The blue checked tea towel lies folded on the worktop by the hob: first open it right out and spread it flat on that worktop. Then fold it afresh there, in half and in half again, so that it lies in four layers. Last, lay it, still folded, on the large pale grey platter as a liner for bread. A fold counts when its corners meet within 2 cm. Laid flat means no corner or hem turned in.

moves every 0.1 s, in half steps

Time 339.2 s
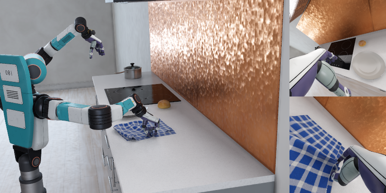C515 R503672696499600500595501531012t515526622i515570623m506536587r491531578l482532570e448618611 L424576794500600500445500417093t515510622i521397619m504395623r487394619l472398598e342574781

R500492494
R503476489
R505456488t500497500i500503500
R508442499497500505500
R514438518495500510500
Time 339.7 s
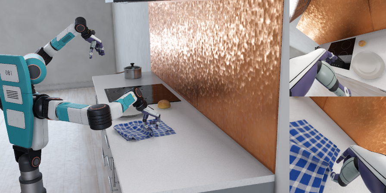C515 R505662695497600499595503531016t515523622i516572623m506536587r491531578l482532570e448618611 L424576793500600500444500417093t515510622i521397619m504395623r487394619l472398598e342574781

R520450548494500514500
R523468570495498516500
R526486586494496514500
R528496592494496514500e555514604
R528500594494496514500e547506613
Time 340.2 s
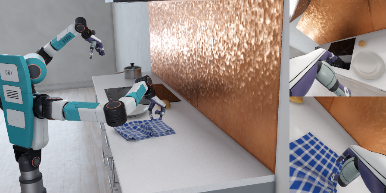C515 R511656716481598494592520533016t515523622i516573623m506536587r491531578l482532570e462622634 L424576793500600500444500417093t515510622i521397619m504395623r487394619l472398598e342574781

R529498596495498512500
R529500596495498512500
R528502594494496514500
R528500594494496514500
R527504590495496512500
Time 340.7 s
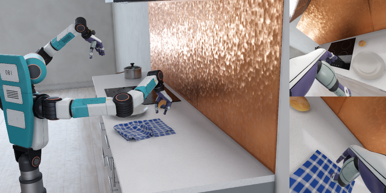C515 R519656742468594488587535534016t515523622i516573623m506536587r491531578l482532570e469622668 L424576793500600500444500417093t515510622i521397619m504395623r487394619l472398598e342574781

R521518571496498508500
R513526546497500505500
R509516520
R503504503
hold
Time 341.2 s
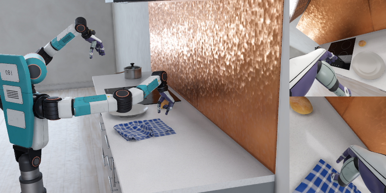C515 R521660751464592486586539534016t515523622i516573623m506536587r491531578l482532570e467622685 L424576793500600500444500417093t515510622i521397619m504395623r487394619l472398598e342574781

hold
R507496468500514500500t500497500i499503500
R514492441500530500500
R516492427501536502500
R515492430501536502500
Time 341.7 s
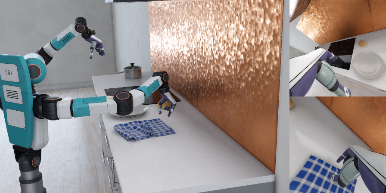C515 R524659741462592493590539518020t515520622i515575623m506536587r491531578l482532570e469623676 L424576793500600500444500417093t515510622i521397619m504395623r487394619l472398598e342574781

R513492431501536502500e503496444
R513492431501536502500e502494447
R516494432499536503500e498498456
R515500436499536503500e498500463
R513508443501536502500
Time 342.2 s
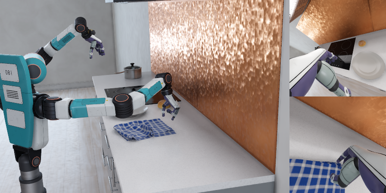C515 R528658721460591508590540483020t515520622i515575623m506536587r491531578l482532570e469622663 L424576793500600500444500417093t515510622i521397619m504395623r487394619l472398598e342574781

R514514445501534502500
R514520445501534502500
R513520450501534502500
R509512470501522502500
hold
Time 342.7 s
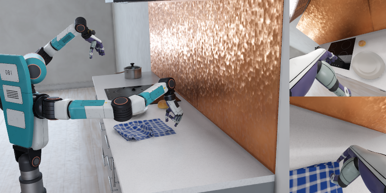C515 R531663710462591519582542461020t515520622i515575623m506536587r491531578l482532570e468624655 L424576793500600500444500417093t515510622i521397619m504395623r487394619l472398598e342574781

hold
hold
R498516501
R494534502498500501500
R491534505
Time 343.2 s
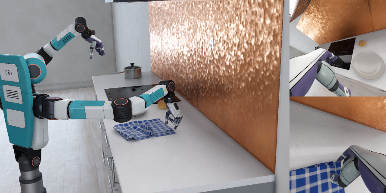C515 R531668711462591518582542460020t515520622i515575623m506536587r491531578l482532570e468625655 L424576793500600500444500417093t515510622i521397619m504395623r487394619l472398598e342574781

R485524507
R482512508
R478502509500498500500
R476498512
R478498509t500502500
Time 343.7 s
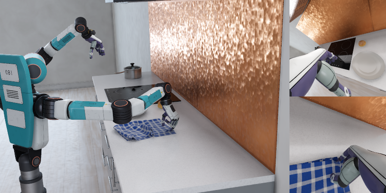C515 R525670713462591518582542461020t515520622i515575623m506536587r491531578l482532570e468626653 L424576793500600500444500417093t515510622i521397619m504395623r487394619l472398598e342574781

Rt500501500i500501500 L497498499
R497500499t501507499i501495500m500500499r500500499l501500500
R504502499t500501500i500501500m500500501l500500501 L501500502
R504502501t500503500i500498500 L498500501
R504500501t500503500i500497500
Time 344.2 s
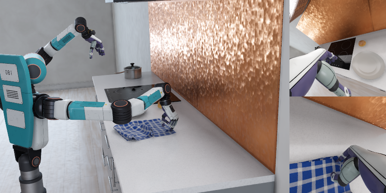C515 R525670713462591518582542461016t515524621i515574623m506536587r491531578l482532570e468626653 L424576793500600500444500417093t515510622i521397619m504395623r487394619l472398598e342574781

R506500498t500503500
R505500496t500503500i500494500m500500499 L500500500
R504502494t500503501i500492500
R504502494i500493499
R503500497t500504500i500497500 L499498498
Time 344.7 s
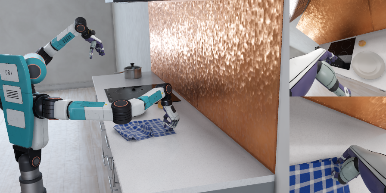C515 R527671712462591518582542461007t515528622i515564622m506536587r491531578l481532570e468627653 L424576793500600500444500417093t515510622i521397619m504395623r487394619l472398598e342574781

R503500497t499505500i500499500
R505502496t500505500i500501500
R505502496t500505500i500498500
R504500499t500505500
R504500499t500504500i500499500
